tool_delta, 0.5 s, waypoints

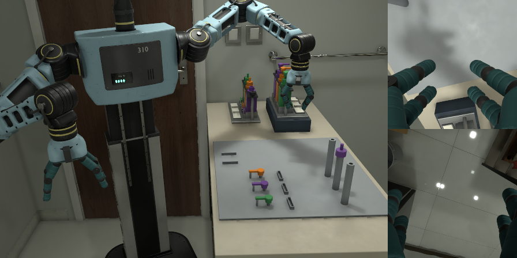R -306 472 714, 0 100 0, 94 0 34, 112, tips 19 -66 131, 19 66 131, -19 66 131, -19 -66 131. L 356 486 1215, 0 100 1, -96 0 30, 38, tips 19 28 131, 19 -27 131, -19 -28 131, -19 27 131. Base. Camera 720, -2 43 90, 100 4 0

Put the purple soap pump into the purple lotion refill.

R500500500500500500500 L577440499499500435499t500500500i500500500m500500500r500500500 B500500500
